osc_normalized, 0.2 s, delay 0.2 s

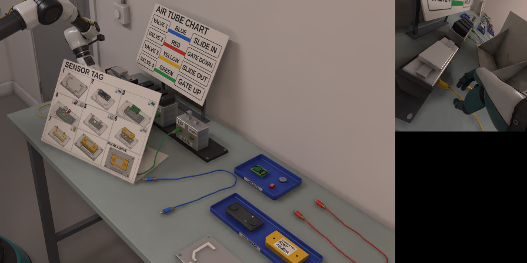R 392 -548 909, 2 -2 -100, -77 -64 0, 27, tips 15 25 124, 24 68 126, 6 68 125, -10 40 66, -21 39 60. Base. Camera -1374 -918 1858, 84 -2 -54, 0 -100 4

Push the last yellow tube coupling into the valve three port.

[-0.041, 0.029, 0.060, 0.000, 0.000, 0.000, 0.42, 0.000, 0.000, 0.000, 0.000, 0.000, 0.000, 0.000, 0.000, 0.000, 0.000, 0.000, 0.000, 0.000, 0.000, 0.000, 0.000, 0.000, 0.000]
